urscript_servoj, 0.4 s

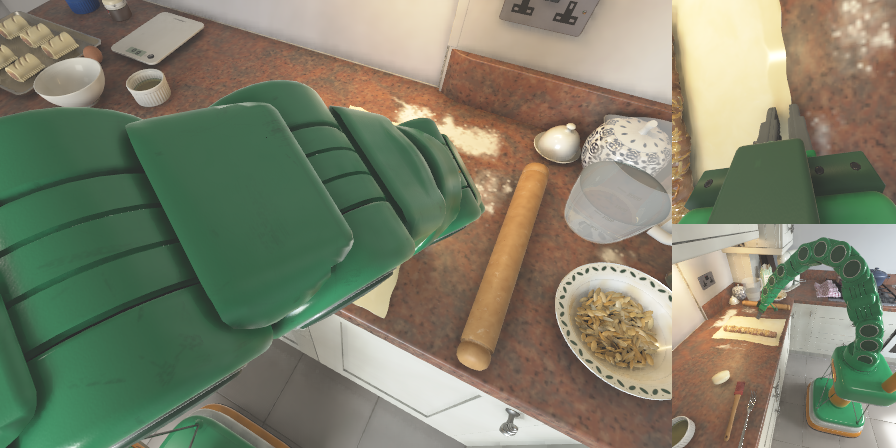R joints 17 12 11 23 7 10 -42, 729 -232 929, 47 13 -88, 9 -99 -10, 15. Camera 336 -289 1481, 46 28 -84, 48 -88 -3
servoj([0.2973, 0.2056, 0.1879, 0.4053, 0.1292, 0.1751, -0.7399])
rq_move(214)

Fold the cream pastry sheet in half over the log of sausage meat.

servoj([0.2914, 0.2043, 0.1855, 0.4098, 0.1331, 0.1695, -0.7337])
rq_move(251)
